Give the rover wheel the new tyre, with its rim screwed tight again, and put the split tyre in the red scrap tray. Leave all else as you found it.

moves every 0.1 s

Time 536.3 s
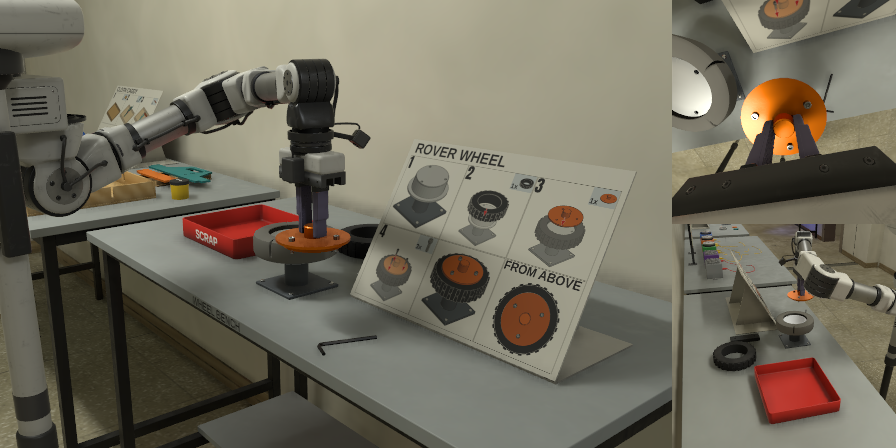C514 R493576515500600501562501421027e450527593

R502551494
R500551499
R499543500
R500533501e503520504
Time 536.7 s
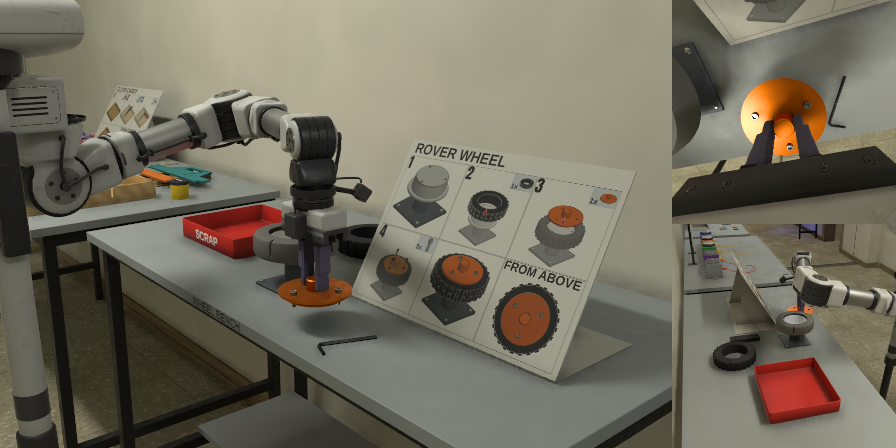C514 R494596513500600500562500422027e453535593

R500523501
R500517500
R499511500
R500507500
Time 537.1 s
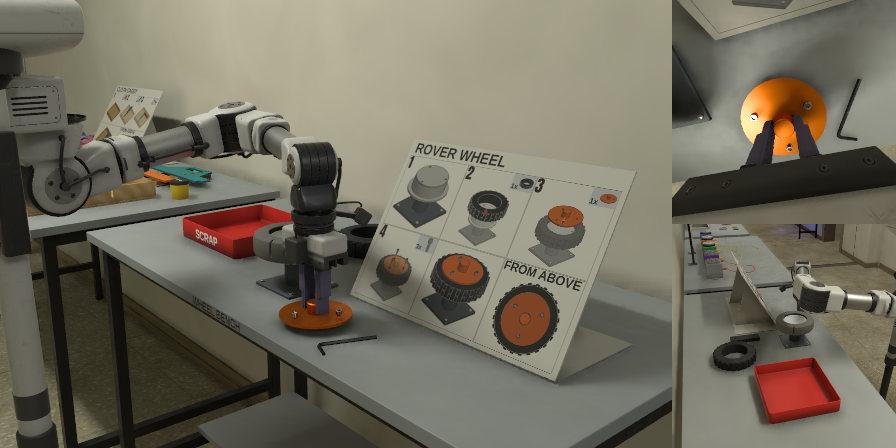C514 R493605513500600500562500421027e454540593

R500503501
R500501500
hold
hold
R500499500
hold
hold
hold
R500500500500500500517
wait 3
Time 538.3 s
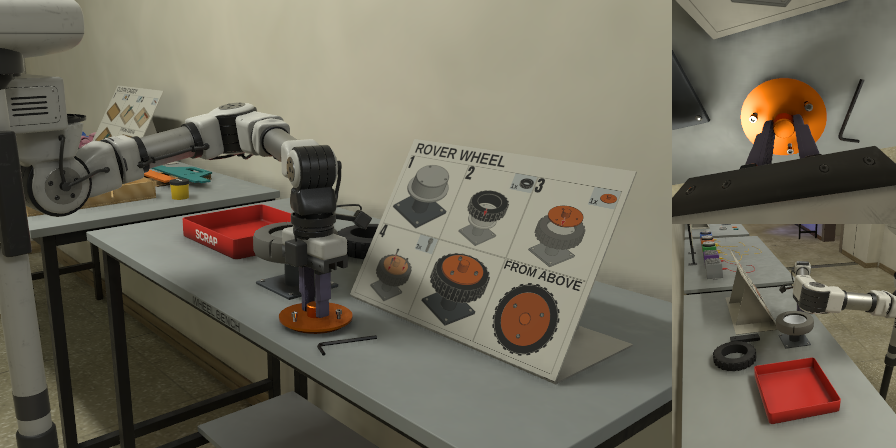C514 R494605513500600500562500421027e454541593

hold
hold
hold
hold
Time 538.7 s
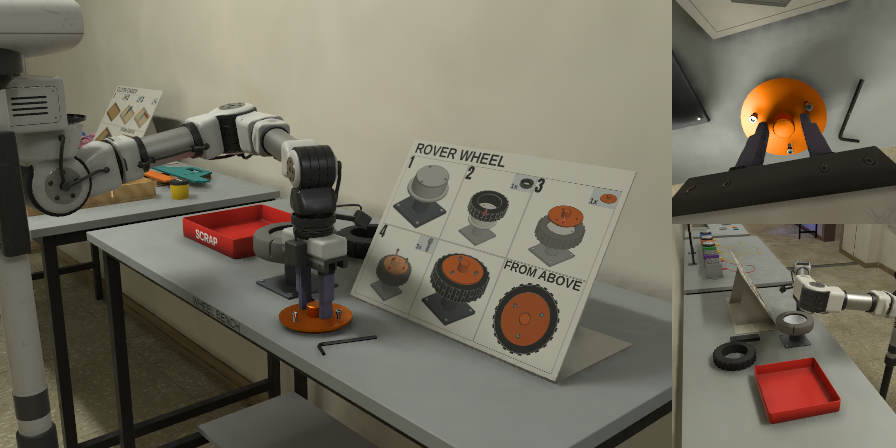C514 R494605513500600500562500421044e454541593

R500492500
R500473500
R500455500
R499448500
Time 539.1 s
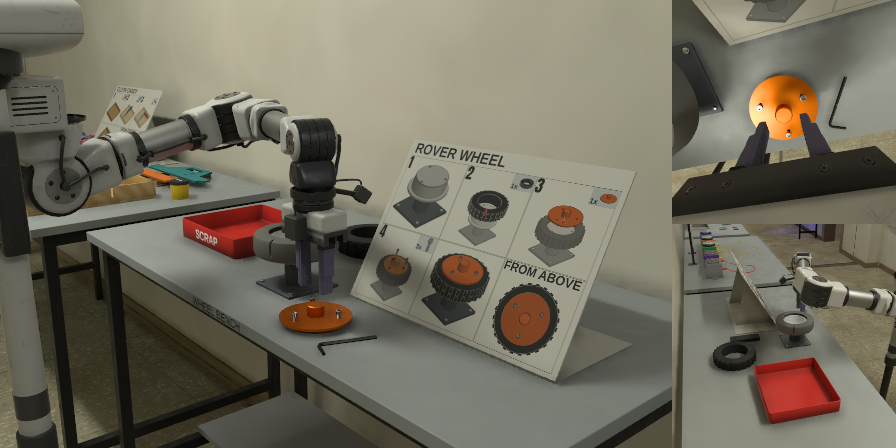C514 R494592513500600500562500422044e453536593

R497451506
R493461519
R488474533
R485488543e470502532
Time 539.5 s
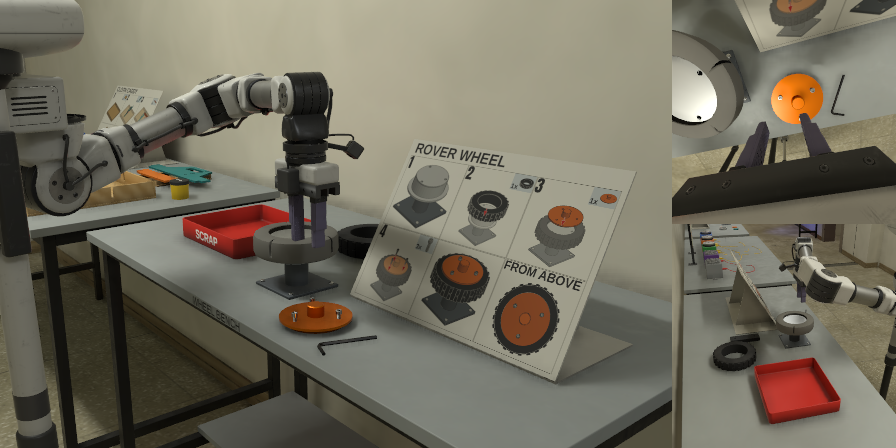C514 R490578523500600500562500422044e446528598

R483497549
R483501551
R482501551
R482500550
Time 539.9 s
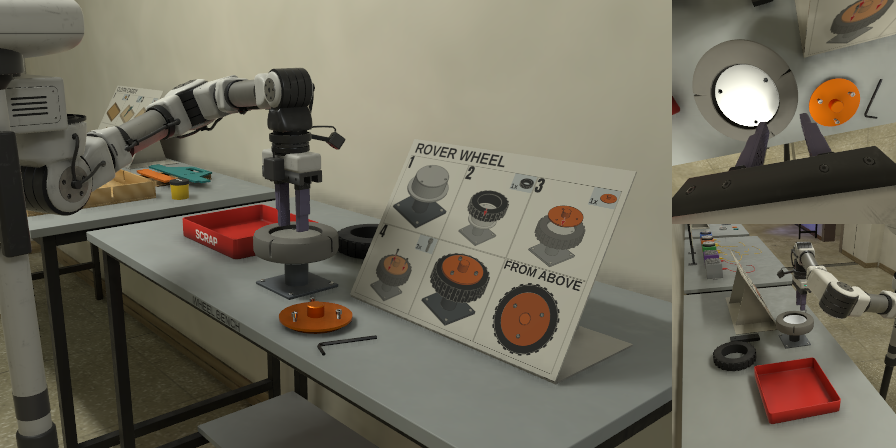C514 R483578544500600500562500421044e430531613

R482500550
R483501549e458512523
R484502546e462512518
R487504537e467506513
